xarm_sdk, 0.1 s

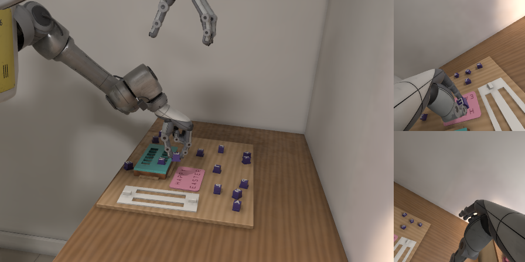R 630 6 1322, 0 0 -100, 100 0 0, 104, tips 9 -10 133, 25 112 135, 7 113 135, -11 113 131. L 581 205 959, 1 0 -100, -93 -36 0, 7, tips 16 -34 135, 17 -65 136, 7 -49 67, -11 -47 60. Base. Camera 901 -885 1431, -22 92 -33, 96 27 9
right.set_servo_cartesian([629.8, 5.7, 1321.5, -179.8, 0.1, 90.0])
right.set_gripper_position(850)
right.move_thumb(8.8, -9.9, 133.1)
right.move_index(24.9, 112.2, 134.9)
right.move_middle(6.5, 112.7, 135.4)
right.move_ring(-11.4, 113.1, 131.4)
left.set_servo_cartesian([581.0, 204.8, 959.3, -179.7, -0.4, -68.9])
left.set_gripper_position(54)
left.move_thumb(15.8, -34.3, 134.6)
left.move_index(16.9, -65.4, 135.6)
left.move_middle(6.9, -48.9, 67.5)
left.move_ring(-11.1, -46.9, 60.4)
base.move(0.0, 0.0, 0.0)

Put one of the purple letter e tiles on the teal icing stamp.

right.set_servo_cartesian([629.8, 5.5, 1321.6, -179.9, 0.1, 90.0])
left.set_servo_cartesian([547.0, 223.2, 959.3, -180.1, 0.0, -71.4])
left.set_gripper_position(0)
left.move_thumb(16.7, -46.8, 130.6)
left.move_index(18.7, -53.1, 131.7)
left.move_middle(6.9, -48.3, 68.0)
left.move_ring(-11.1, -46.2, 60.4)
